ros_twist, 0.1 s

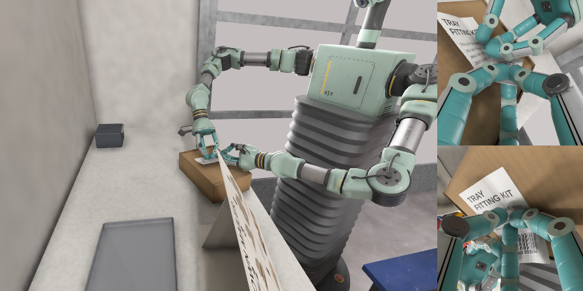R 508 -240 91, 14 63 -77, -93 -20 -32, 5, tips 0 -12 147, 6 4 145, -10 6 146. L 465 -194 109, 24 -94 -24, -20 -29 94, 0, tips 0 5 147, 7 -4 147, -7 -6 146. Base. Camera 1003 422 549, -57 -69 -44, -80 60 8

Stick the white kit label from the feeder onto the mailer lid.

right_twist: {linear: {x: -0.003, y: 0.001, z: -0.013}, angular: {x: 0.00, y: 0.00, z: 0.00}}
right_gripper: {position: 0.013}
right_thumb: {thumb_x: 0.000, thumb_y: 0.000, thumb_z: 0.000}
right_index: {index_x: 0.003, index_y: 0.012, index_z: 0.000}
right_middle: {middle_x: 0.000, middle_y: 0.000, middle_z: 0.000}
left_twist: {linear: {x: 0.014, y: 0.003, z: 0.014}, angular: {x: 0.00, y: 0.00, z: 0.00}}
left_gripper: {position: 0.000}
left_thumb: {thumb_x: 0.000, thumb_y: 0.020, thumb_z: 0.010}
left_index: {index_x: 0.040, index_y: -0.030, index_z: 0.020}
left_middle: {middle_x: -0.020, middle_y: -0.030, middle_z: 0.020}
cmd_vel: {linear: {x: 0.000, y: 0.000}, angular: {z: 0.00}}
